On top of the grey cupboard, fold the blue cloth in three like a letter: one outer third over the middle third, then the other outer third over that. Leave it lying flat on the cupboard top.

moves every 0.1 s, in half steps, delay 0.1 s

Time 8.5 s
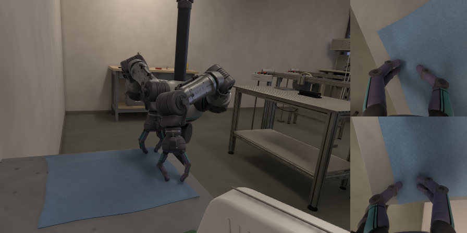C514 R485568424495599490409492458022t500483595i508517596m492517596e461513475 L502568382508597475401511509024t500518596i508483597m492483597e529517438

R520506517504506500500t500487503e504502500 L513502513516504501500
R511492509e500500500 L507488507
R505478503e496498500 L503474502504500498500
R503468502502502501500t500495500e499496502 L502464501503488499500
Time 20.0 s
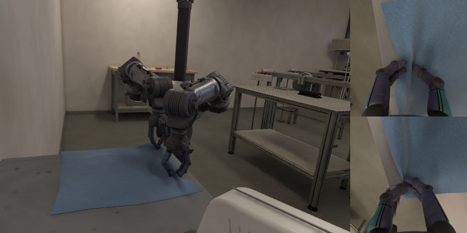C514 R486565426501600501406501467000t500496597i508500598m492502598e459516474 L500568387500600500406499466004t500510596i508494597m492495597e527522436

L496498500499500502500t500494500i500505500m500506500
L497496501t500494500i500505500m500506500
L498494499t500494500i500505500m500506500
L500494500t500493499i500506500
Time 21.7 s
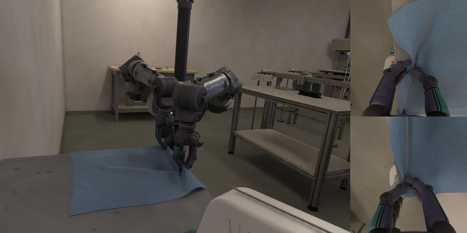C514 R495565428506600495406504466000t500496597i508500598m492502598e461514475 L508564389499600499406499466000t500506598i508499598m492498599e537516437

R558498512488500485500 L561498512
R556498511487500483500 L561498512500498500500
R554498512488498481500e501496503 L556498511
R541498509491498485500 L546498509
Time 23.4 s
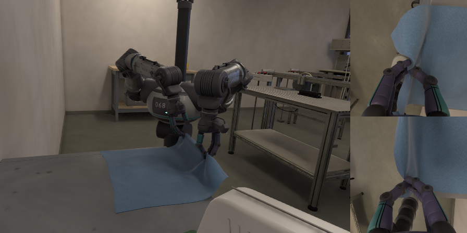C514 R501554427532594486410526465000t500496597i508500598m492502598e453510477 L516554389508600502407508465000t500506598i508499598m492498599e536514439

R461500488504500490500 L464498490495500492500
R461514488505500489500 L466510491491502495500
R464522490504500490500 L468516492489502495500
R472522492502500492500 L476518493490502496500
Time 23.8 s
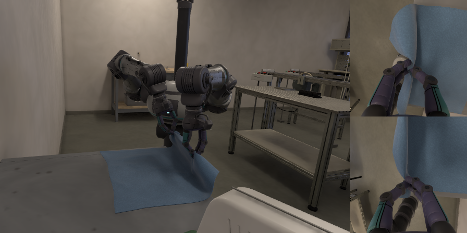C514 R494555425538592489412533465000t500496597i508500598m492502598e446513476 L510555387512599498407511465000t500505598i508499598m492498599e528517438

R481518493t500516491 L484514495i500513493
R490510496501500498500t500509494i500494495m500492495 L490508496497500498500t500489493i500506495m500508494
R496502500t500496498i500507499m500505498 Lt500502497i500494498m500495497
R497498501t500487499i500516499m500514499 L497500501497500501500t500511498i500485499m500486498
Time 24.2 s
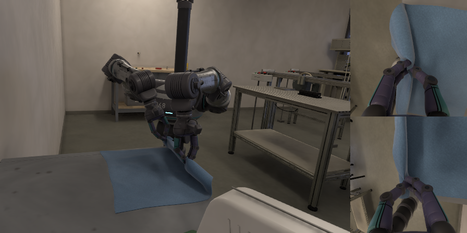C514 R490558424541591490413536466000t500496597i508501597m492502598e444515476 L507558386514599494407511465000t500505597i508498597m492498598e526519438

R496498500t500486500i500517500m500516499 L496500500t500513499i500484500m500485499
R492498498i500513500 L494498499497500501500m500487500
R490498496i500506500m500506500 L492496498496502502500i500494500m500494500
L494498499i500498500
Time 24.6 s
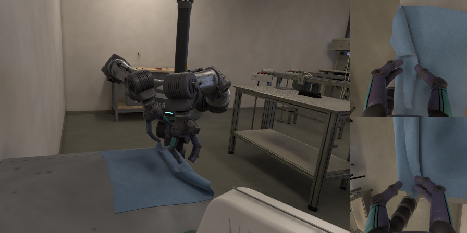C514 R489558423541591490413536466023t500483596i508517597m492516597e443515476 L505558386514599492407510465023t500517596i508483597m492484597e525518438

hold
R500500500
L500498500t500499500
hold
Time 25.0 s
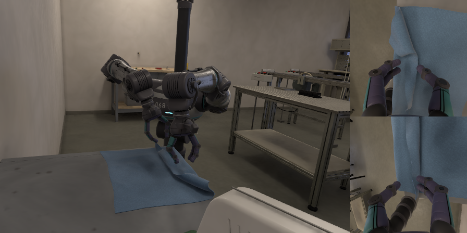C514 R489558423541591490413535466024t500482596i508517597m492517597e443515476 L505557385513599491406509466025t500518596i508482597m492483597e525518438

hold
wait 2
L513498501496498510500t500503500i500498500m500498500
L527498502492496521500t500504500i500497500m500497500
L543500503486496534500m500497500e608458508
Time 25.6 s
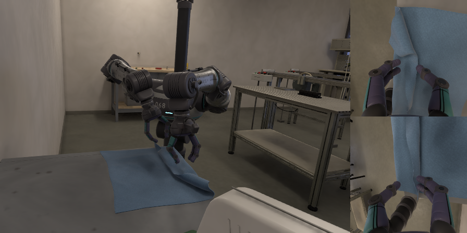C514 R488558423541591490413536466024t500482596i508517597m492517597e443515476 L507557385508599490406504465026t500519596i508482597m492482597e532514439

L552504504484494544500
L553508505483494551500
L549512504482494552500
L541516502482494552500
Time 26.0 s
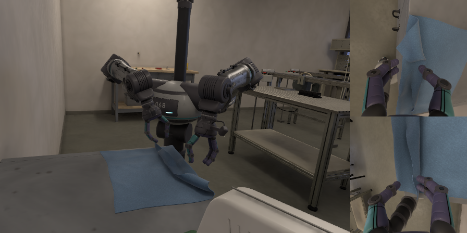C514 R489558423541591489413535466024t500482596i508517597m492517597e443515476 L517558386477595478412470463031t500521596i508480597m492480597e559511443

L535520500481494554500
L527524498479494553500
L517528496482494552500
L508528495484494549500
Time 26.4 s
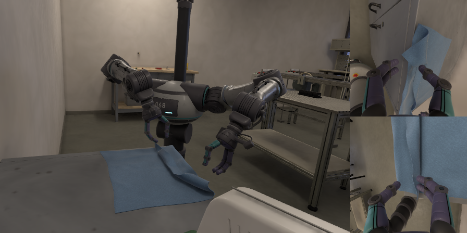C514 R489558423541591490413535466024t500482596i508517597m492517597e443515476 L523563385444574463433433466031t500521596i508479597m492479597e577523448

L500526496485494543500
L498518496489496529500
L495512497494498513500
L497506498
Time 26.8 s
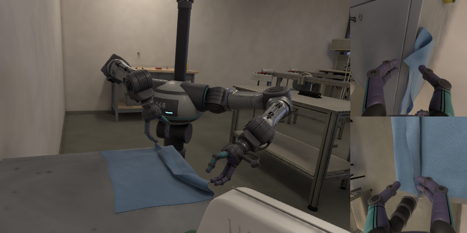C514 R489558423541591490413535466024t500482596i508517597m492517597e443515476 L522568384428553455455415471031t500521596i508479597m492479597e581531450

hold
hold
L489506495
L479508489
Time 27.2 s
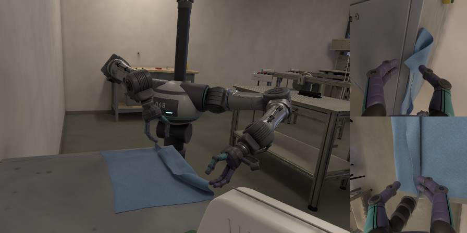C514 R489558423541591490413535466024t500482596i508517597m492517597e443515476 L522568384428553455455415472031t500521596i508479597m492479597e580531449

L475502487
L480496487t500499500i500502500m500501500
L490490494t500496500i500505500m500505500
L497484498
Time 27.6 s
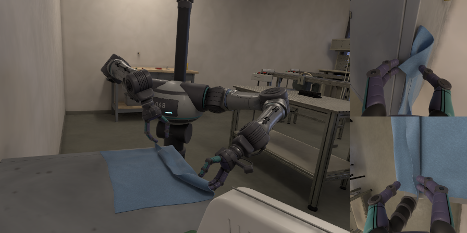C514 R489558423541591489413535466024t500482596i508517597m492517597e443515476 L518569381428553455455415472030t500521596i508480597m492480597e577531446

L499482502t500496500i500505500m500505500
L501484503t500496500i500505500m500505500
L500486500t500496500i500505500m500505500
L499488497t500496500i500505500m500505500
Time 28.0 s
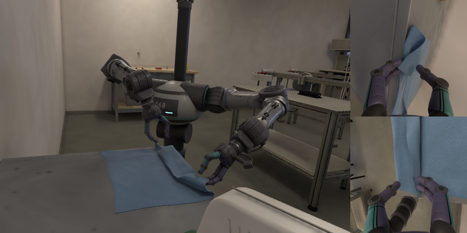C514 R489558423541591490413535466024t500482596i508517597m492517597e443515476 L517565381428553455455415472019t500516596i508486597m492486597e577529446

Lt500496500i500505500m500505500
L499498502t500496500i500505500m500505500
Lt500496500i500505500m500505500
Lt500496500i500505500m500505500
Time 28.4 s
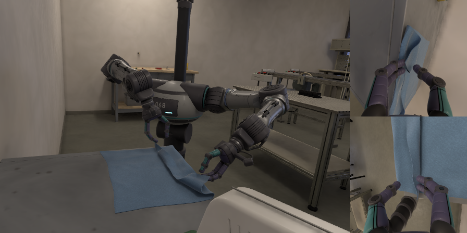C514 R489558423541591490413535466024t500482596i508517597m492517597e443515476 L517564381428553455455415472009t500511596i508492597m492491597e577528446

L502502501t500496500i500505500m500505500
Lt500496500i500505500m500505500
L502498501t500496500i500505500m500505500
L502494501t500496500i500502500m500503500
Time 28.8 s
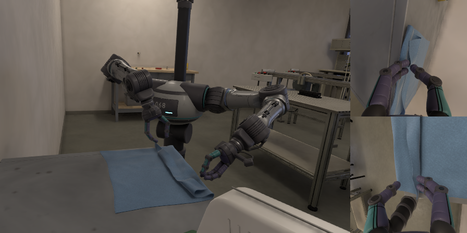C514 R489558423541591490413535466024t500482596i508517597m492517597e443515476 L518564381428553455455415472000t500507596i508497597m492497597e577529446

L501488498t500496501
L500482496t500496498i500504498m500504498
L500486496t500492495i500507496m500507496
Lt500494496i500506497m500505497
